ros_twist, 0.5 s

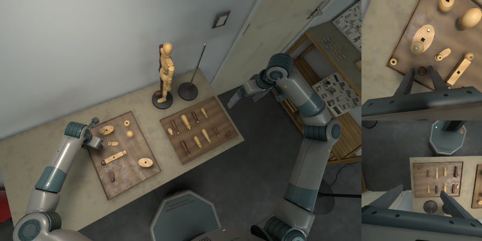R 618 -322 321, 0 0 -100, 0 100 0, 128. L 684 403 22, 0 0 -100, -64 -77 0, 49. Base. Camera 384 168 1028, 29 -23 -93, -31 -94 14

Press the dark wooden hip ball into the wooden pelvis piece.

right_twist: {linear: {x: 0.000, y: 0.000, z: 0.000}, angular: {x: 0.00, y: 0.00, z: 0.00}}
right_gripper: {position: 0.128}
left_twist: {linear: {x: 0.001, y: -0.001, z: -0.001}, angular: {x: 0.00, y: 0.00, z: 0.00}}
left_gripper: {position: 0.009}
cmd_vel: {linear: {x: 0.000, y: 0.000}, angular: {z: 0.000}}
